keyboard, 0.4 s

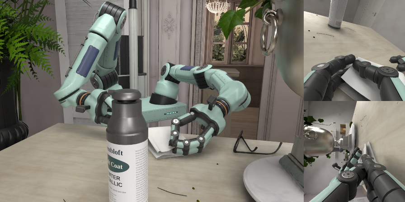R -62 213 706, 84 17 -52, -14 99 9, 0, tips 0 23 176, 15 27 192, -15 25 191. L 70 260 633, -74 37 -56, -67 -42 62, 0, tips 0 7 175, 15 -6 177, -15 -8 178. Camera 294, 0 22 98, 100 0 0

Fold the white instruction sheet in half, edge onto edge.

R> d64 r9 w29 k1 q12 l2 thumb 0 1 -3 index 0 1 1 middle 0 5 0 L> thumb 0 -1 0
